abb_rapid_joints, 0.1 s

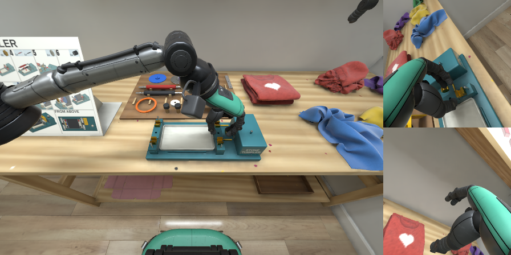R joints 86 61 -24 116 48 -92 38, 571 -326 352, 50 -9 -86, 85 -15 50, 86, tips 15 -4 125, 24 97 126, 6 97 126, -10 40 66, -21 39 59. L joints 101 29 -78 111 92 -64 -6, 424 -82 96, 4 1 -100, -4 100 1, 27, tips 15 -26 124, 23 -67 125, 7 -68 125, -10 -41 63, -22 -40 56. Torso joints 142. Base. Head 0 34. Camera 201 0 373, 65 0 -76, 0 -100 0
T_ROB_R: MoveAbsJ [85.8,60.8,-24.0,115.6,47.9,-91.7,37.6], vmax, fine, tool0;
T_ROB_R: g_MoveTo 86.1;
T_ROB_R: Set_thumb [15.3,-3.8,124.6];
T_ROB_R: Set_index [23.9,97.3,125.6];
T_ROB_R: Set_middle [6.5,97.4,125.6];
T_ROB_R: Set_ring [-9.6,40.1,65.9];
T_ROB_R: Set_little [-21.5,38.9,59.2];
T_ROB_L: MoveAbsJ [101.5,28.7,-78.4,111.3,92.0,-64.0,-6.4], vmax, fine, tool0;
T_ROB_L: g_MoveTo 26.6;
T_ROB_L: Set_thumb [15.2,-26.0,124.3];
T_ROB_L: Set_index [23.2,-67.0,125.0];
T_ROB_L: Set_middle [6.8,-68.3,124.9];
T_ROB_L: Set_ring [-10.3,-41.5,62.5];
T_ROB_L: Set_little [-21.8,-39.9,56.3];
Set_torso [141.6];
Set_base [0.0,0.0,0.0];
Set_head [0.1,34.4];

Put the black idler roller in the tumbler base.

T_ROB_R: MoveAbsJ [85.8,60.8,-24.0,115.5,47.9,-91.7,37.6], vmax, fine, tool0;
T_ROB_R: g_MoveTo 86.4;
T_ROB_R: Set_thumb [15.3,-4.1,124.9];
T_ROB_R: Set_middle [6.5,97.2,125.6];
T_ROB_R: Set_ring [-9.7,40.4,65.7];
T_ROB_R: Set_little [-20.7,38.9,58.6];
T_ROB_L: MoveAbsJ [102.9,31.8,-78.6,111.1,88.5,-64.9,-0.4], vmax, fine, tool0;
T_ROB_L: g_MoveTo 32.1;
T_ROB_L: Set_thumb [14.6,-22.7,124.0];
T_ROB_L: Set_index [23.2,-69.8,125.1];
T_ROB_L: Set_middle [5.8,-70.6,124.9];
T_ROB_L: Set_ring [-10.3,-41.5,64.4];
T_ROB_L: Set_little [-21.6,-39.7,57.9];
